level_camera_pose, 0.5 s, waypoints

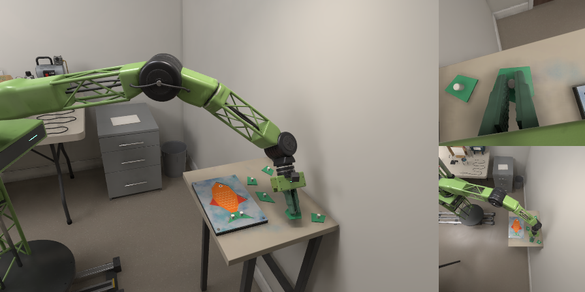R 298 655 711, 23 77 -60, -93 -1 -37, 10. Base. Camera 695, 3 49 87, 100 -6 0
R574664428523577440407499463010 B500500500

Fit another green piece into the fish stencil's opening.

R568660430536576446425490435000
